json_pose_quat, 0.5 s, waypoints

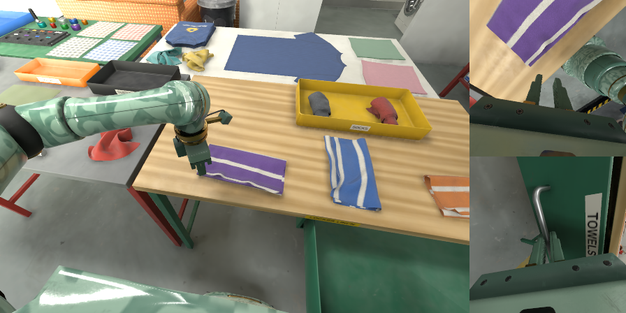R 107 -468 738, 79 -1 -61, 61 0 79, 10. L 418 158 962, 0 0 -100, -86 -50 0, 22. Base. Head 10 52. Camera 127 13 1405, 61 11 -79, 17 -99 0
{"right": {"position": [0.107, -0.468, 0.738], "rotation": [0.315, 0.635, 0.633, 0.311], "gripper": 0.010}, "left": {"position": [0.418, 0.158, 0.962], "rotation": [0.001, -0.867, 0.499, -0.001], "gripper": 0.022}, "base": [0.000, 0.000, 0.000], "head": [0.173, 0.907]}

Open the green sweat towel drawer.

{"right": {"position": [0.089, -0.467, 0.738], "rotation": [0.309, 0.638, 0.634, 0.310], "gripper": 0.007}, "left": {"position": [0.418, 0.157, 0.962]}, "head": [0.166, 0.909]}
